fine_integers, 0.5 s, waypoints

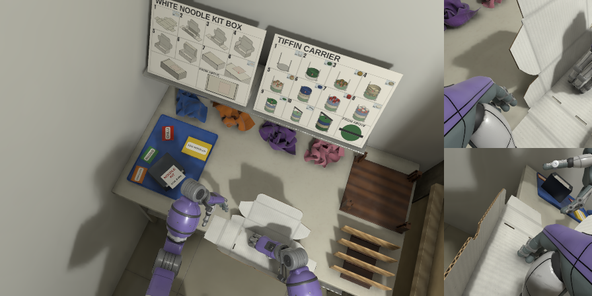R 513 4 816, 2 1 -100, 7 100 2, 90, tips 11 -4 125, 21 102 126, 4 100 125, -12 104 122. L 525 232 894, -48 -22 -85, -86 31 40, 96, tips 15 13 123, 21 -107 123, 4 -107 124, -13 -108 121. Base. Camera 276 47 2332, 33 20 -92, 50 -86 -1
51295,377,81581,1040,31248,234,9018,1116,-447,12484,2090,10185,12551,391,9957,12466,-1247,10409,12151,52515,23245,89352,15708,-20631,-1622,9600,1519,1320,12266,2091,-10675,12327,373,-10733,12429,-1266,-10813,12103,0,0,0

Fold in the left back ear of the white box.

51016,-10,80149,1053,31416,34,9545,1503,-914,12418,2088,10244,12547,390,10307,12576,-1253,10464,12162,52696,18787,85204,15667,-20585,-1677,9600,1520,1329,12275,2089,-10672,12327,371,-10747,12428,-1263,-10885,12117,-5,-3,4
